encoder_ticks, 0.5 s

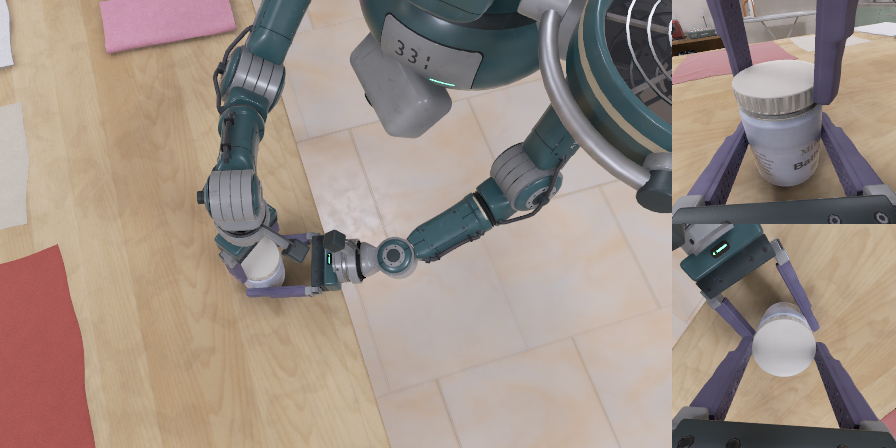R joints 44 8 -30 82 29 -116 130, 386 -121 103, 0 0 -100, 99 -14 0, 66. L joints 20 0 -41 57 105 -26 81, 390 -128 40, 45 -85 -26, -88 -47 0, 69. Torso joints 669. Camera 577 110 968, -32 -16 -93, -47 88 1
2549,2138,1708,2976,2377,725,3524,66,2272,2042,1579,2691,3245,1757,2965,69,669

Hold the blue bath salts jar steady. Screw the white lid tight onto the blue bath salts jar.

2550,2139,1705,2976,2380,726,3515,52,2273,2048,1577,2695,3244,1751,2969,80,669
